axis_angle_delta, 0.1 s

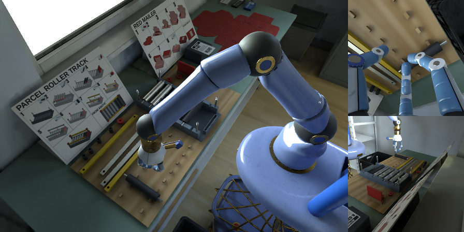R 452 303 114, 6 -2 -100, -31 95 -4, 28, tips 0 -43 148, 10 6 146, -10 6 146. Base. Camera 172 580 900, 34 -50 -79, -83 -56 0

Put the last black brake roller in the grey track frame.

position: 0.6 5.7 -2.2; rotation: 0.05 0.13 -0.99 12.6; gripper: 2.9; thumb: 0.0 0.0 0.0; index: 0.0 0.0 0.0; middle: 0.0 0.0 0.1
base: 0.0 0.0 0.0
